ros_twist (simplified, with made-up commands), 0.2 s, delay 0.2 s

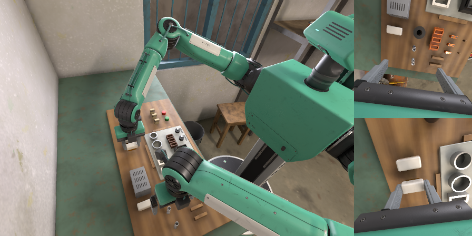R 634 -297 58, 0 0 -100, -99 14 0, 49. L 622 28 164, 1 0 -100, -99 14 -1, 110. Base. Camera 764 166 725, -43 -55 -71, -85 52 11

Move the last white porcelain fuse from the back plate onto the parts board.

right_twist: {linear: {x: -0.001, y: -0.002, z: -0.030}, angular: {x: 0.00, y: 0.00, z: 0.00}}
right_gripper: {position: 0.041}
left_twist: {linear: {x: 0.000, y: 0.000, z: 0.000}, angular: {x: 0.00, y: 0.00, z: 0.00}}
left_gripper: {position: 0.110}
cmd_vel: {linear: {x: 0.000, y: 0.000}, angular: {z: 0.00}}
